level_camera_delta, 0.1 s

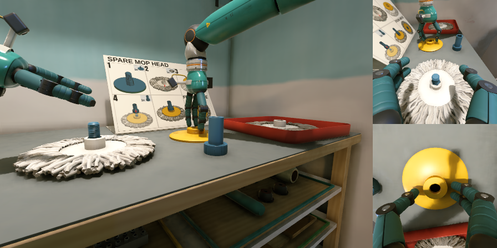R 30 74 523, 0 100 0, -25 0 97, 63, tips 0 -41 145, 12 40 147, -12 39 146. L -193 -3 341, 77 38 52, 52 10 -85, 99, tips 0 59 146, 12 -58 147, -12 -58 147. Base. Camera 113, 0 14 99, 100 0 0

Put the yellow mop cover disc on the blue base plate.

R500502500500500500501t500500500i500500500m500500500 L500500500500500500501t500500500i500500500m500500500 B500500500
